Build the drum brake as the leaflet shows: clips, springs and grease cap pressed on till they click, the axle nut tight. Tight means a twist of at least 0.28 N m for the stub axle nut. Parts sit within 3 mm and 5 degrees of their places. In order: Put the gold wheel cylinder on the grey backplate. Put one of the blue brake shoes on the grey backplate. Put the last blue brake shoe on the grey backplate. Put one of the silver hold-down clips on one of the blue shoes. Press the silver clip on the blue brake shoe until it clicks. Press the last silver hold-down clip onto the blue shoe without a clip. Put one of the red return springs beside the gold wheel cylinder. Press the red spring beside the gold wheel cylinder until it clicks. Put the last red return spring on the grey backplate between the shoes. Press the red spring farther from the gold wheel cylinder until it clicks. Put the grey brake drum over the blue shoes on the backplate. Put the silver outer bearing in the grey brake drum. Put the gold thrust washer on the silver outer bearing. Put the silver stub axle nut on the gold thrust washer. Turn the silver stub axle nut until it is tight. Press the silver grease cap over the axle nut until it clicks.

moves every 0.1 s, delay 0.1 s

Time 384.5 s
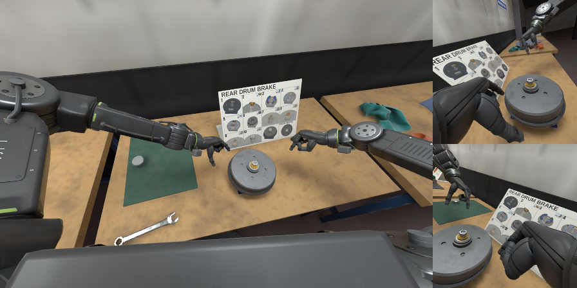C555 R573616328456589488445484582000t518537568i514541605m505537563r491534556l481532550e628553250 L502621323541587473433509426051t512504604i513417605m506463562r492466556l482467550e411543303 E497554

R466503497514485497500 L428502500498472490500
R466503497514485496500 L428502500498471490500
R467503497513485496500 L428502501498470490500
R468503497513485496500 L428502501498470490500
R469505496513485497500 L428502501498470490500
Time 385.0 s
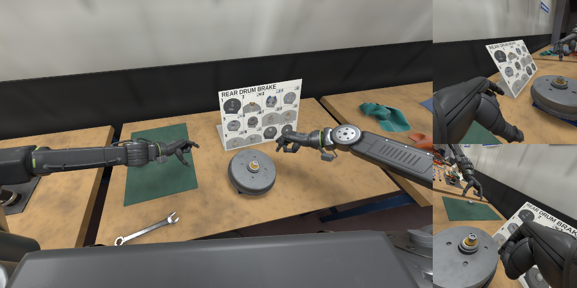C555 R560617328463593496428474564000t518537568i514541605m505537563r491534556l481532550e627559253 L474621324561579491469513406051t512504604i513417605m506463562r492466556l482467550e382559276 E497554

R470507494513486497500 L429502501498470490500
R472512491511489498500 L429501500498470490500
R475517488508492498500 L430501500498470490500
R479520487506494499500 L430501500498470490500
R484520489504496499500 L434501500498471490500
